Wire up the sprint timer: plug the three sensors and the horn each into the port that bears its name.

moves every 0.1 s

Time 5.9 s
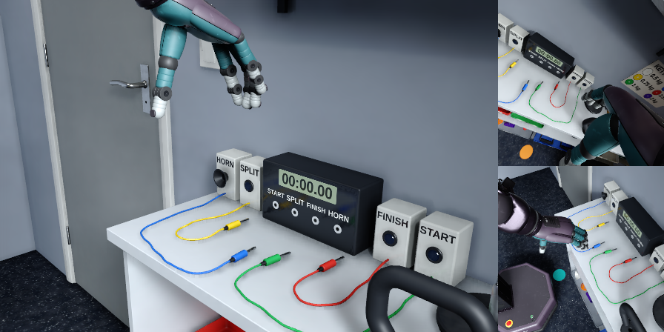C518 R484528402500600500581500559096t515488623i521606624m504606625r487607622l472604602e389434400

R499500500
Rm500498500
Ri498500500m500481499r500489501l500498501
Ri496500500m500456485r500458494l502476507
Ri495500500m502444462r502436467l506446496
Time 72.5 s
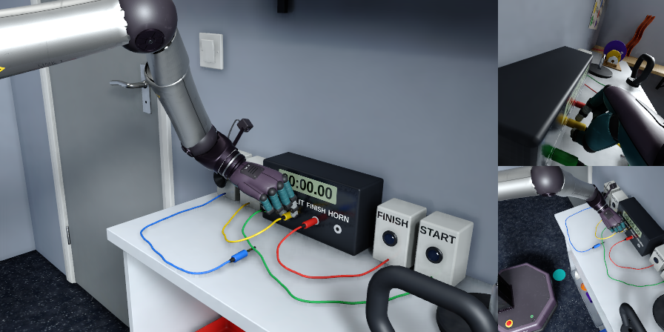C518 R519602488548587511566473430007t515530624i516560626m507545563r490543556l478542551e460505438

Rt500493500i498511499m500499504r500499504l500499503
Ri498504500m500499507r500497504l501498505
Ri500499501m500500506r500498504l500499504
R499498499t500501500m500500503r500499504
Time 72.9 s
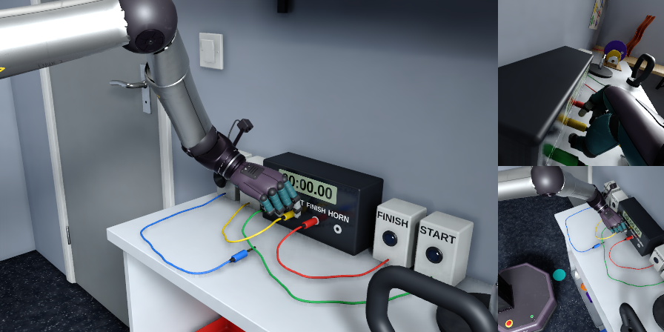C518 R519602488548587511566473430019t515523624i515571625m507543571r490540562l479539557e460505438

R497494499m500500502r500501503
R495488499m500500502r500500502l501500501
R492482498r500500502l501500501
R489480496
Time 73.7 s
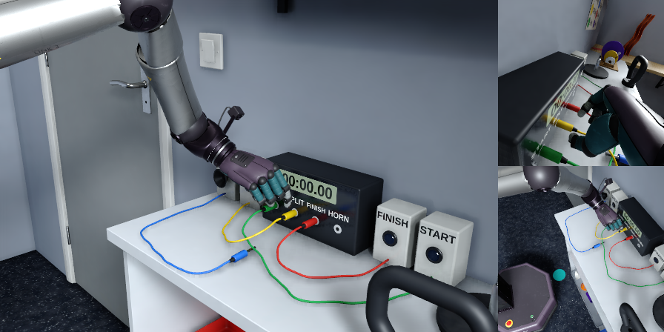C518 R513596485545588514568476430018t515524624i515569626m507543574r490541566l479539559e459496433

R485499479504498505500
R484500477505498505500
R483501476505498505500
R482502473504498505500
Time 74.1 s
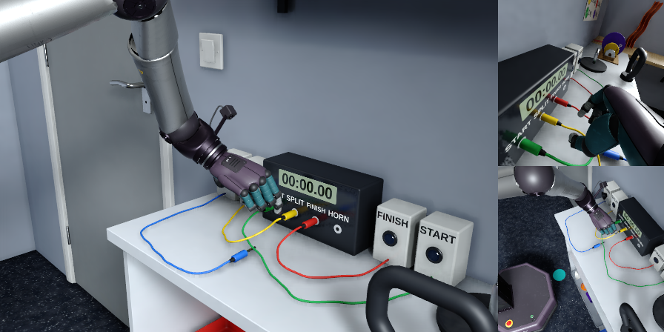C518 R507596478540590520571484431018t515524624i515569626m507543574r490541566l479539559e460492424

R482502473504498505500
R482503474504498505500
R483502476505498505500
R485502477505498505500
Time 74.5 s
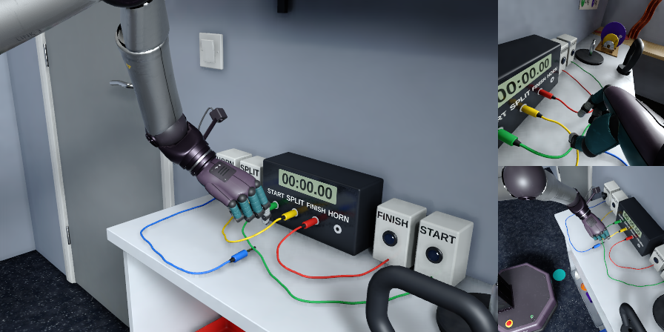C518 R502597470535590524573490432018t515524624i515569626m507543574r490541566l479539559e459488415

R486502480504498504500e498495475
R486504482503498504500
R486510485503498503500
R487515487
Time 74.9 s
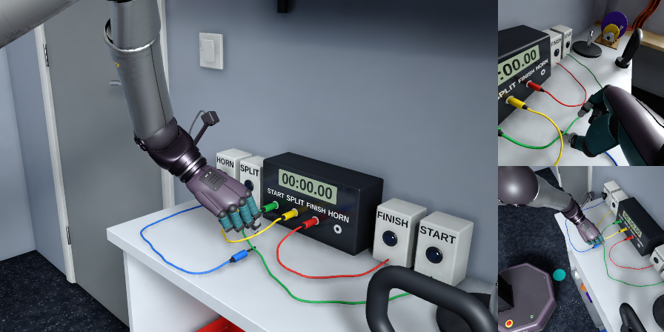C518 R496598463529591530575498434018t515524624i515569626m507543574r490541566l479539559e458487407

R489518489
R492516492501500501500
R495510496
hold
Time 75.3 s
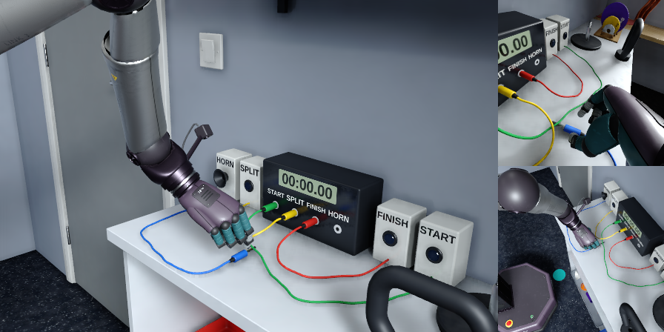C518 R493604460528591532575500434018t515524624i515569626m507543574r490541566l479539559e459490405

hold
hold
R500501500i500499499
R500503500t500504500i500494499r500500499
R501506500t500502500i500499500r500499500
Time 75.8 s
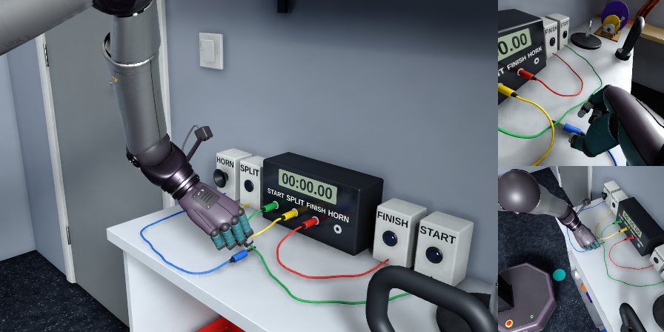C518 R493605460528591532575500434017t515524624i515569625m507543574r490541566l479539559e460491406

R501508501t500504499i500496499r500500499
R501509501t500499500i500502500r500500501
R500509501t500499500
R500509500
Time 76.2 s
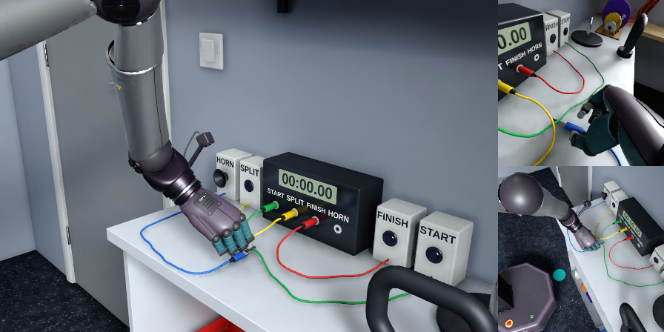C518 R494608460528591532575500434013t515527624i515566625m507543574r490540566l479539559e461493407

R499509500
R500509500
R500508500
R500507499
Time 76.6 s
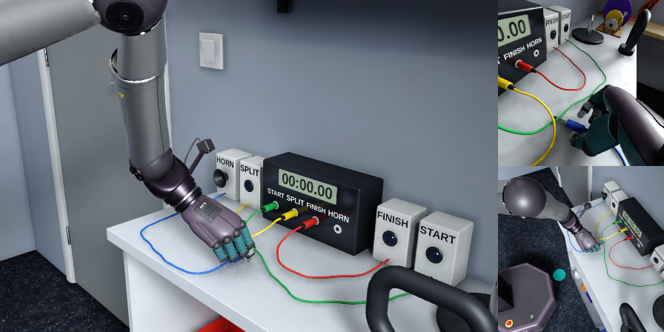C518 R494611461528591532575500434015t515526624i515568625m507543574r490540566l479539559e462496408

R499505500
hold
R500503500
Rt499505499i500495499m500500499r500500499l500500499
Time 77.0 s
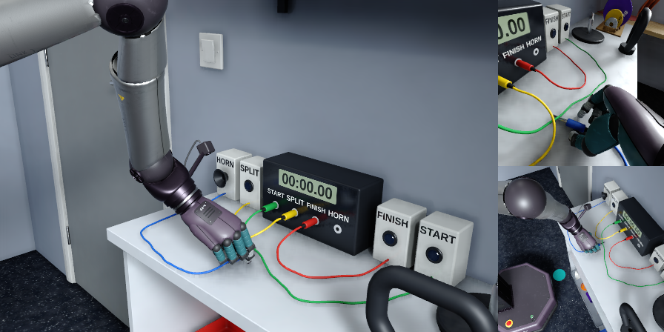C518 R494612461528591532575500434015t516526624i516568625m507543574r490540566l479539559e462497408

Rt500510498i501490498m500500497r500500497l500500497
Rt500514497i501487497
Ri501491498m500500497r500500497
Rt498492502i499509502m499500502r500500502l500500502
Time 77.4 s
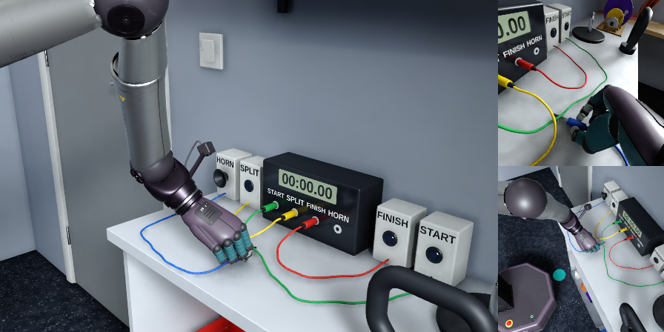C518 R494612461528591532575500434002t517534622i516559623m507543571r490540563l479539557e462497408

Rt497489503i499511503r500500502l500500502
Rt498497501i499502501l500500502
Rt499506499i501493499m500500498r500500498l500500499
Rt500515495i502484495r500500497l501500497
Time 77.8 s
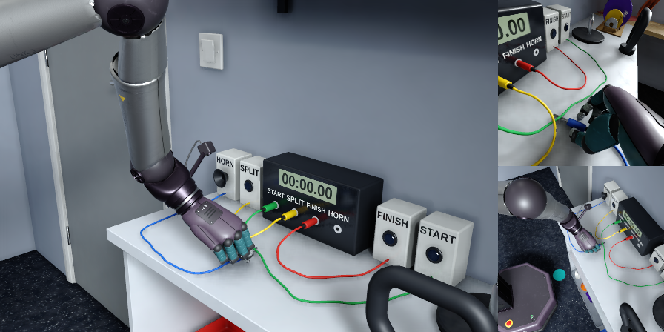C518 R494612461528591532575500434005t517532623i516560624m506543572r490540564l479539558e462497408

Rt500515495m500500497
Rt499513496i501489496m500500497r500500497
Rm500500497r500500497l500500498
Rm500500497l500500498
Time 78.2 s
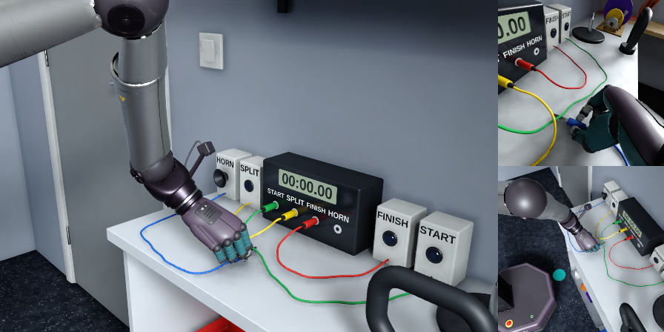C518 R494612461528591532575500434001t517535623i516558624m506544568r491540561l479539555e462497408

Rm500500497r500500497l500501498
hold
Ri502489496m500500497r500501497l500501498
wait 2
R499500499m500501498r499501499l500501499
R499499499e500500498
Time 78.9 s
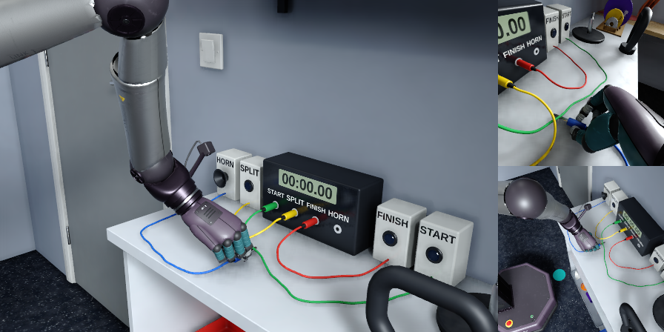C518 R494612461528591532575500434001t517535623i516558624m506544564r490541557l479541552e462497408

R499497499e500500497
R499496498r500502499
R498496497t500510497i501491497l500500499
R497497496t500505499i500496499
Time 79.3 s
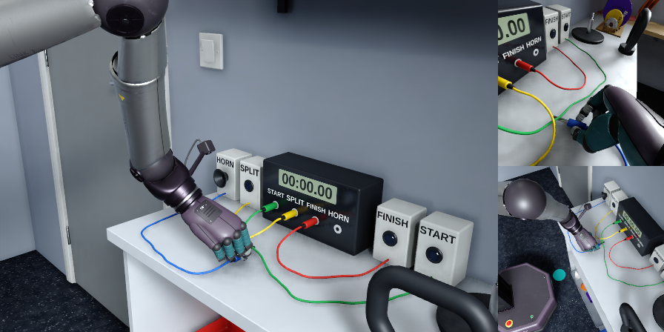C518 R494611460528591532575500434002t516535623i516558624m506545563r490542556l478542551e462497407

R495498495t500503500i500497500
R494499494t501504499
R494499493t501505499i501496499r500500501l501500501
R495499493t501506499i501495499
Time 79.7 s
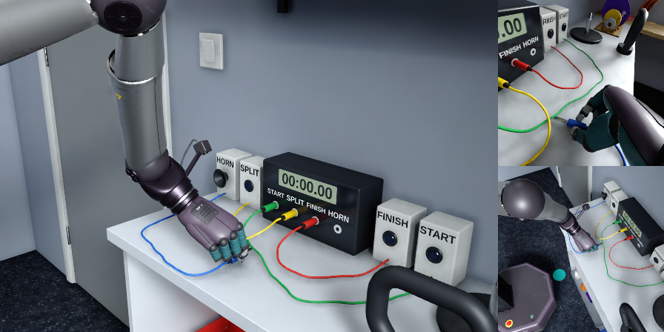C518 R492611459528591532575500434003t516534623i516559625m506545563r490543556l478542551e461496406

R495498494i501494498m500500501
R496498495
R496497496
R496496497t501506498
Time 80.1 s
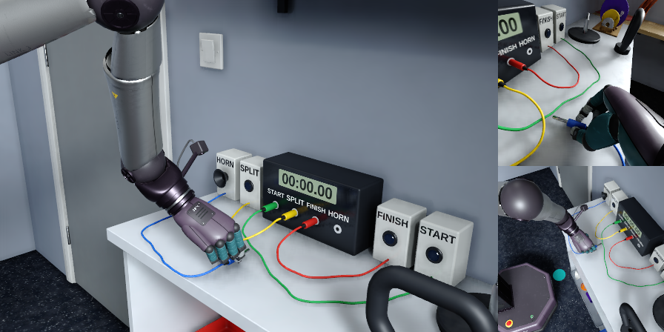C518 R491611457528591532575500434002t516534624i516558624m506544564r490543557l479542552e461495405

R496495497t501507498
R497495498
R498497498
hold
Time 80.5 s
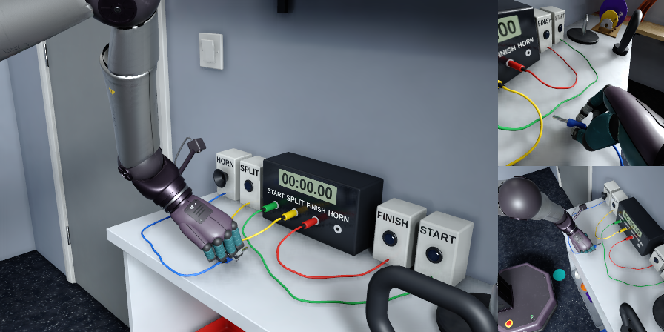C518 R490609456528591532575500434002t516535624i516558624m506545564r490543557l479542552e461494404

hold
hold
R500495500
R500490500499500499500
R502483500
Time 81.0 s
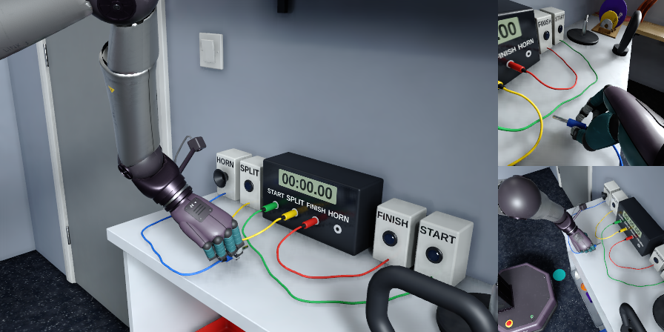C518 R490609456528591532575500434002t516535624i516558624m506545564r490543557l479542552e460493404

R503479500498501498500
R505477500498501498500e494484499
R506479499498501498500
R507482499498501498500t502506498
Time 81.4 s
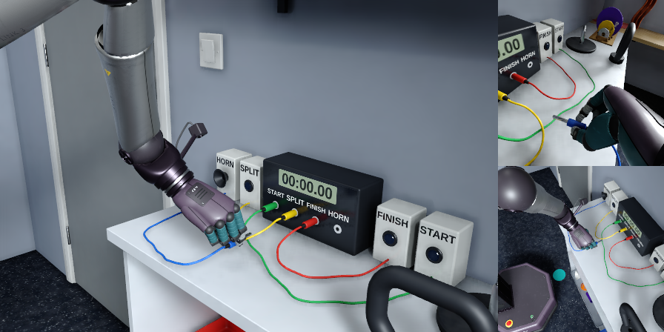C518 R492601456530591529575497433002t516535624i516558624m506545564r490543557l479542552e458487404

R508486499498501497500
R510488500498501497500
R513489499497501497500
R516489498497501497500
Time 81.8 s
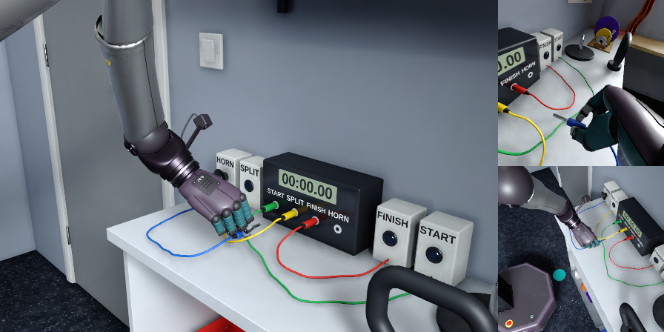C518 R496596456533591526574493433002t517534624i516558624m506545564r490543557l479542552e457484405

R517491498497501497500
R518492498498501497500
R519493498498501497500
R521493498498501497500
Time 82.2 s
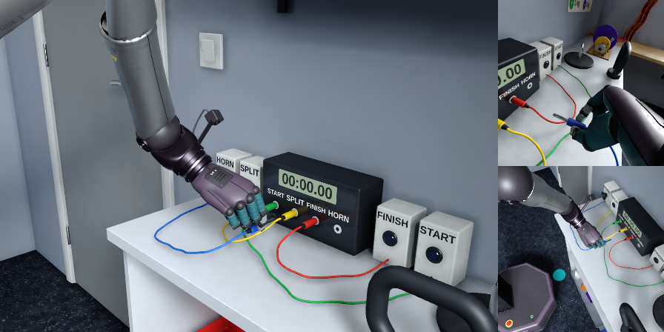C518 R502594455537590523572488432002t517534624i516558624m506545564r490543557l479542552e457483406

R521494499498501497500
R521495500498501497500
R520497502497501497500e503506504
R519498502497501497500
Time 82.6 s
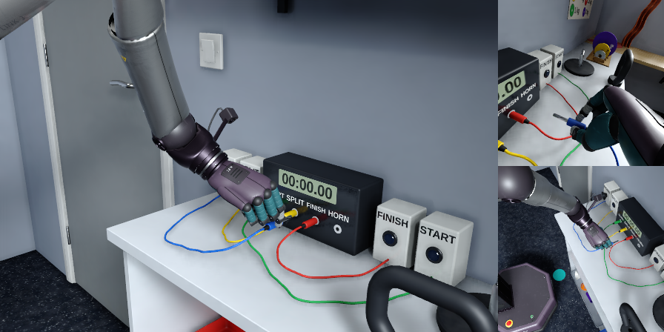C518 R510592455540590520571484432002t517534624i516558624m506545564r490543557l479542552e457483407

R518500503
R518503502498501497500
R518506502498501497500
R518509501498501497500
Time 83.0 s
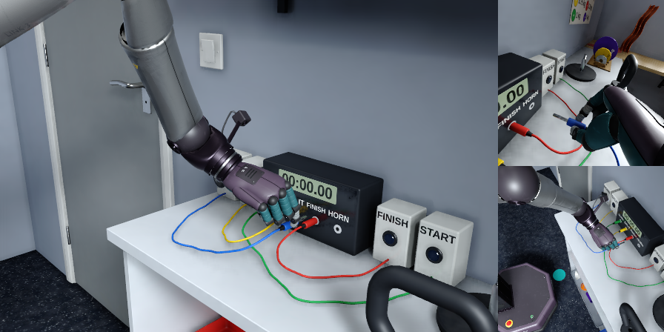C518 R516593455542589517570480431002t517534624i516558624m506545564r490543557l479542552e458487410

R517510502498501497500
R517511503
R516511505498501498500
R516511506498501498500
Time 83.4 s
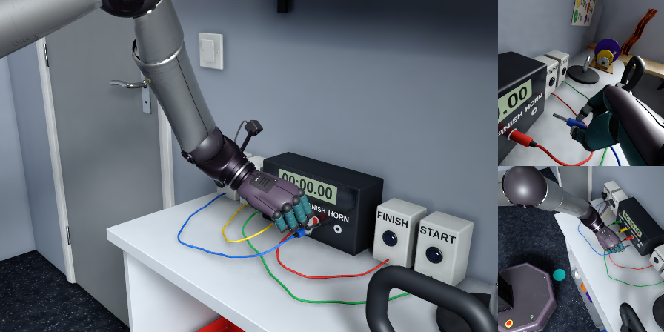C518 R523597456545588515569476431002t517534624i516558624m506545564r490543557l479542552e460492413

R515511506498501497500
R514510507
R513509509499500498500
R511506508
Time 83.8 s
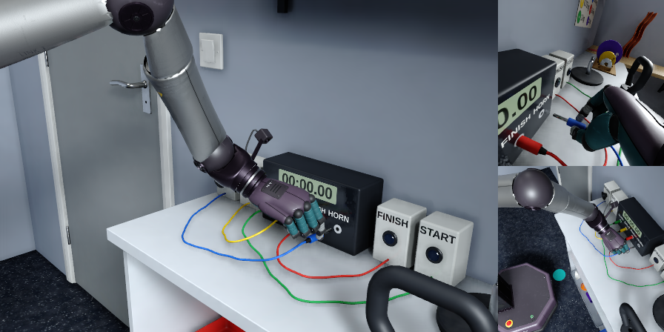C518 R529601459547587512567473431002t517534624i516558624m506545564r490543557l479542552e462498417

R509504507
hold
hold
hold
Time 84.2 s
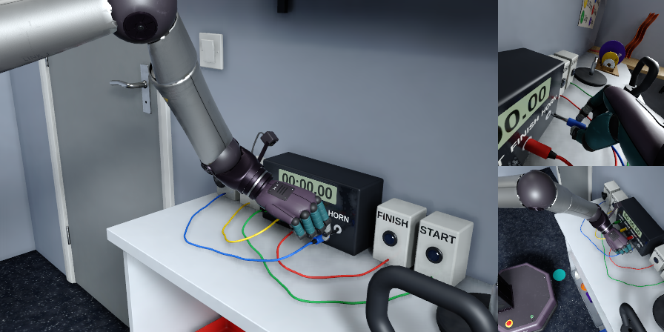C518 R531602461548587512567473431002t517534624i516558624m506545564r490543557l479542552e462500419

R499499500
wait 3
R500500500
R500500501
R500501502500499500500
R499500503
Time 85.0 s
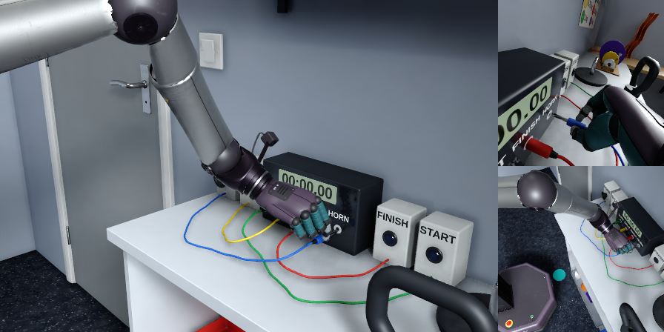C518 R532602461548587512568473432002t517534624i516558624m506545564r490543557l479542552e462500419

R499500502499499500500
R499500502499499500500
R500499501
R501499501
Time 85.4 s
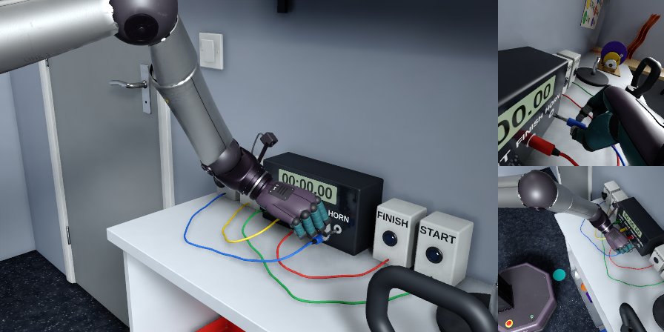C518 R531603462547587512568472433002t517534624i516558624m506545564r490543557l479542552e462500420

R502498501
R502499502
R501499502
hold
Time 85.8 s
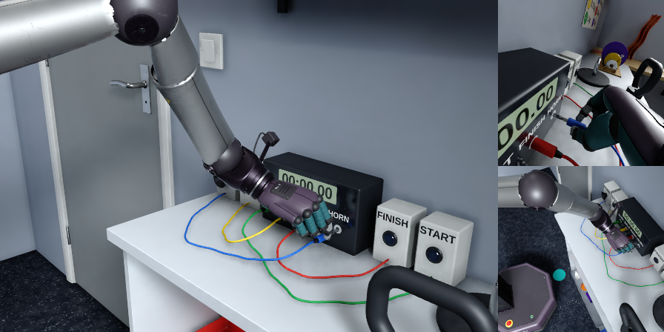C518 R532603463547587512568472433002t517534624i516558624m506545564r490543557l479542552e462501420

R500499501
R501499501
R501499502
hold
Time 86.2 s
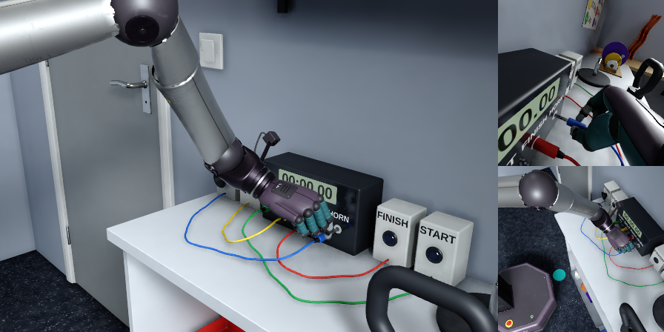C518 R533603463547587512569472433002t517534624i516558624m506545564r490543557l479542552e462501421

hold
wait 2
R500499500
R501500501
R503499503
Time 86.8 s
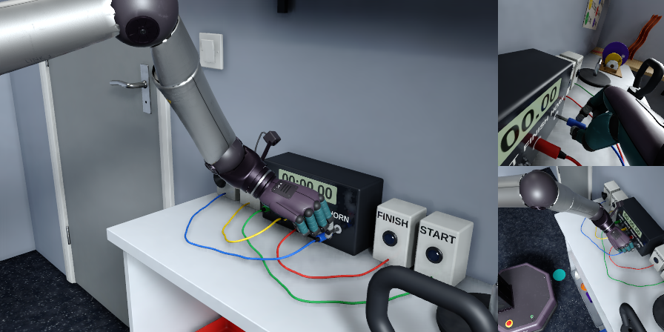C518 R533603464547587512568472433002t517534624i516558624m506545564r490543557l479542552e462501421

R504499504
R504498504
R504499504e501505499
R504499504t501508498i501493498
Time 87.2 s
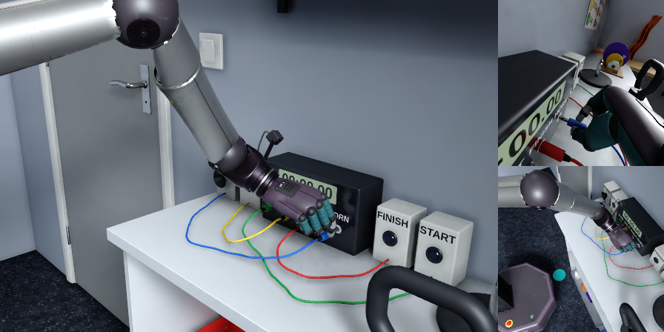C518 R535602465547587512568472433002t516535624i516558624m506545564r490543557l479542552e463502422

R504499504t501510497i501491497m500500499r500500499
R504499504t502511497i502490497
Rt503513496i502488496l500500499
Rt504514495i502487495
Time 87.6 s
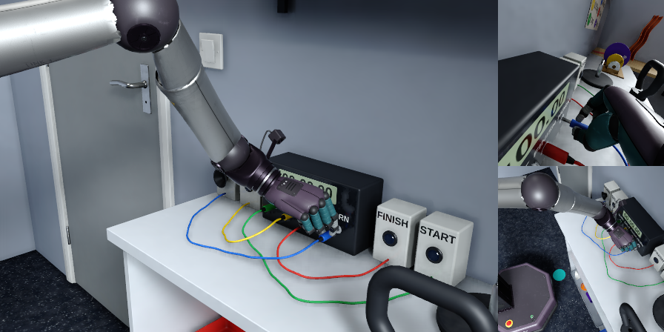C518 R536602466547587512568472433001t514535623i516558624m506544563r490543556l479542551e463503422

Rt505515495i502486495m500501500
R502500502t506515495
hold
hold
R502500502t507524490i504479490m500500501l500500501
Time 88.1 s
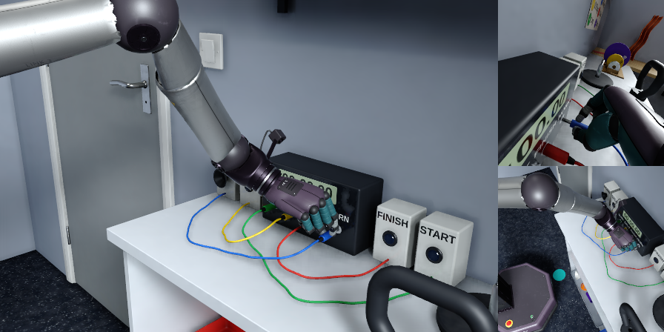C518 R536602466547587512568472433000t514536623i516557624m506545562r490543556l478542551e463503422

Rt508531485i506472485
R503501503i506471485
R504501504t508526488i505476488
R505501505t507521492i503481492r499500501
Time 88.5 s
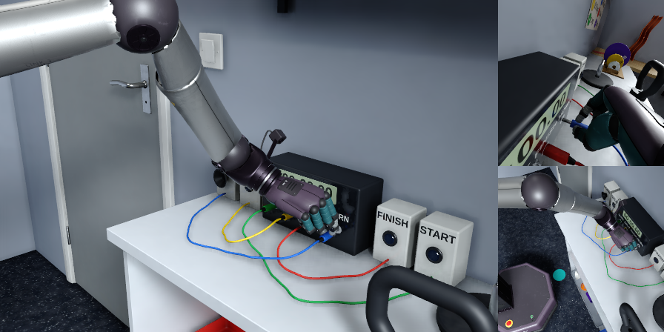C518 R536602466547587511568472433000t514537623i516556624m506545563r490543556l478542551e463503422

R505500505501499500500t507516495i502486495m500499501l501500501
R506500506t508510497i501492497m500499502r500499502l501499502
R506501506t506505499i498498499m500499504r500499503l501499502
R506502506i500499500m500499504r500498504l501499503
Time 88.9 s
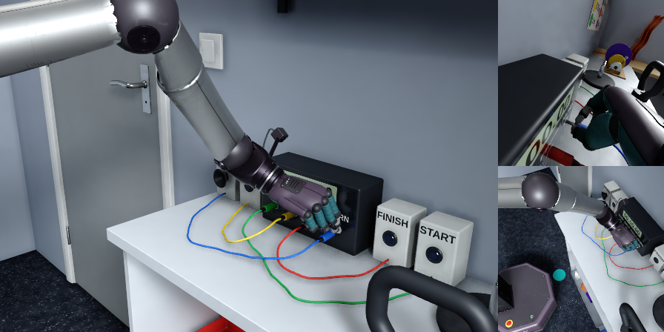C518 R537602467547587512569472433000t517537623i516555624m507544565r490542558l479541553e463504423

R505502504t502504499m500500504
R504502503m500500503r500499503l500499502
R503502502i500496499
R501501501t500505499i500495499
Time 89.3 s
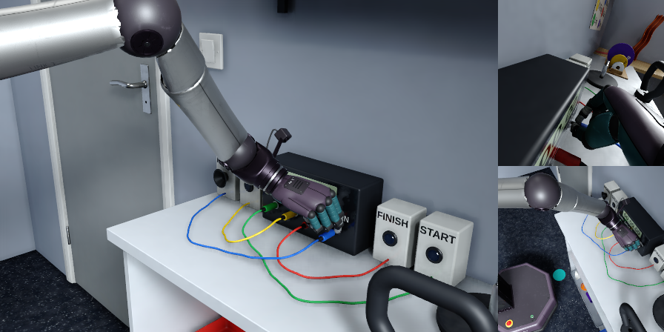C518 R539603469547587513569473433000t519539623i516555624m507544570r490541562l478539556e463505424

R501499501t497503499i501496499
R501499501
R501500501t498504499i501496499r500500499
R501500501t500504499i500497499
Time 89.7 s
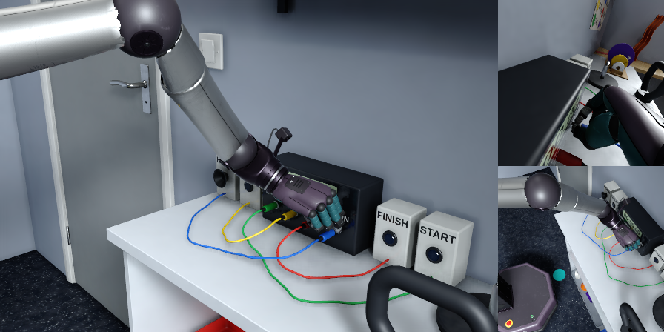C518 R539602469547587513569473433000t516539623i517554624m507544570r490541562l478539556e463505424

hold
R500500500
Rt501504499r500500501
hold
Rt502504499l501500501
hold
Rt501503499i500498499
Rt500501500i500499500l500500499
Rt499499500i500501500
Rt499496500i499503500
Rt499495500i499505500
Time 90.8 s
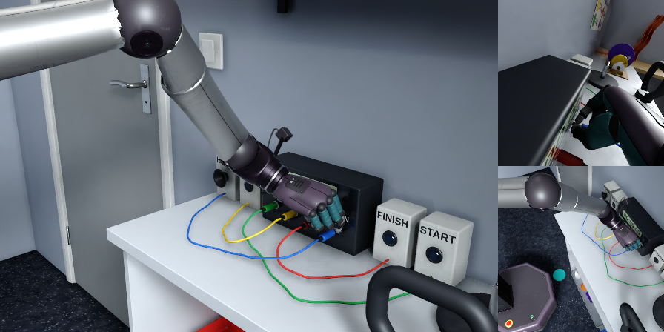C518 R539602469547587513569473433000t517538623i516556624m507544570r490541562l478539556e463505424

Rt499488500i499512500m500500502r500500502l500500502
Rt499490501i499511501
Rm500499503r500500502
Rm500500502r500500502l501500502
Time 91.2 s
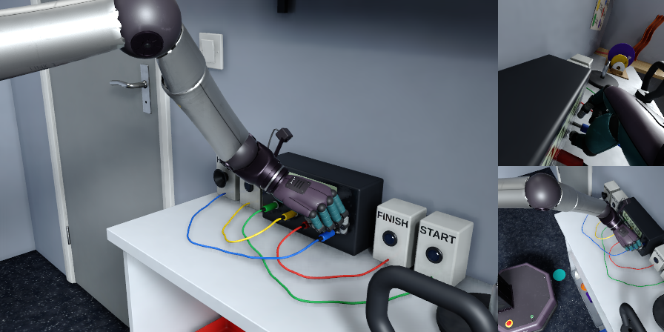C518 R539602469547587513569473433015t515526624i515568625m507543573r490541565l479539558e463505424

Rm500500502
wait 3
R498500498
R497500497
R495500495
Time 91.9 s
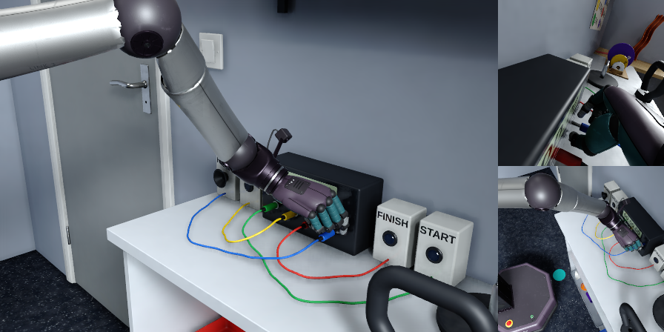C518 R539603469547587513569473433015t515526624i515568625m507544574r490541566l479539559e463505424

R493500494
R492501493
R492502492
R493501492
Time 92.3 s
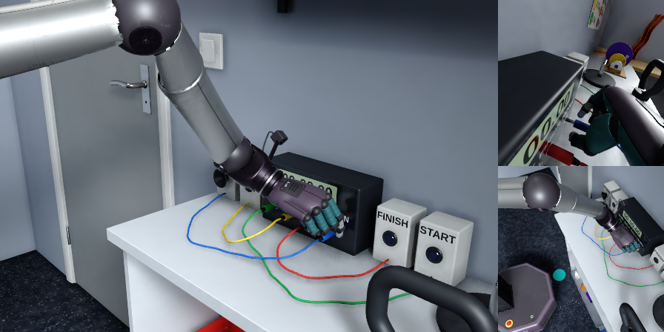C518 R537603467547587513569473433015t515526624i515568625m507544574r490541566l479539559e463504422

R493501492
R494500493
R495500494
hold
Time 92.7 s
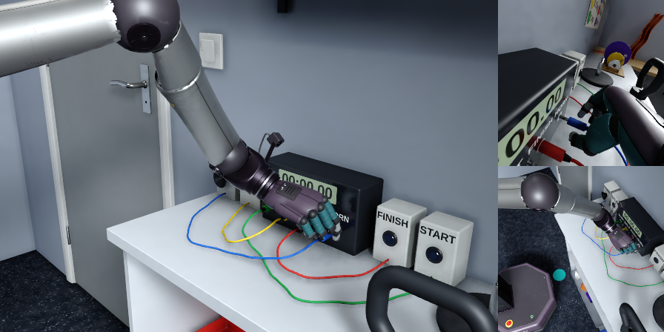C518 R535604464547587513569473433015t515526624i515568625m507544574r490541566l479539559e463503421

hold
hold
R499498500
R499497500
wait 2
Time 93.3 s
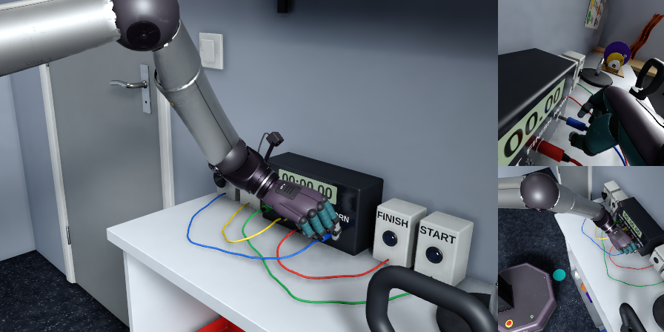C518 R535603464547587513569473433015t515526624i515568625m507544574r490541566l479539559e463502421

hold
Rt500505500i500495500
hold
Ri500495500
Rt499504500i500495500
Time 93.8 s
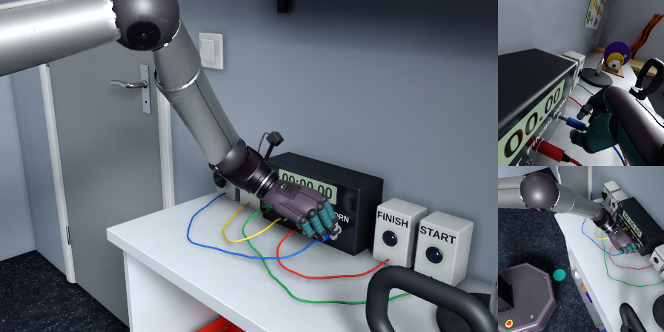C518 R535603464547587513569473433009t515530624i515564625m507544574r490541566l479539559e463502421

Rt500504500i501495500
Ri501495500
Rt500504500i501495500
Rt500504499i500495499
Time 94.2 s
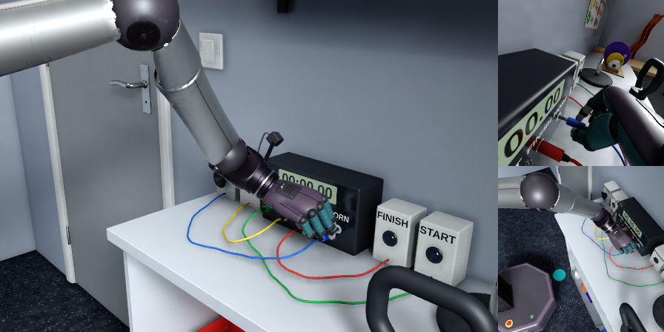C518 R535603464547587513569473433004t515533625i516559626m507544574r490541566l479539559e463502421

Rt501516495i502484494m500500498r500500498l500500499
Rt503527488i505474487m500500497r500500497l500500497
R499499499t504530486i506472485
Rt504531486i506471485m500500497r500500497
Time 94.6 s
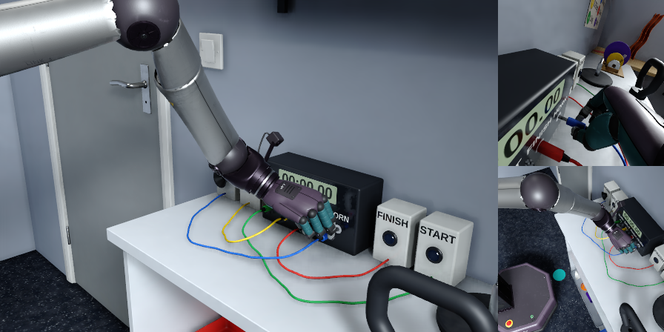C518 R535603464547587513569473433000t515535624i516557625m507544571r490541563l479539557e463502421

Rt503530487m500500497r500500497l501501498
Rt503529487m500500497l501501498
Rm500500497r500500497l501501498
Rm500500497l500500498
hold
Rm500500497r500501497l500500498
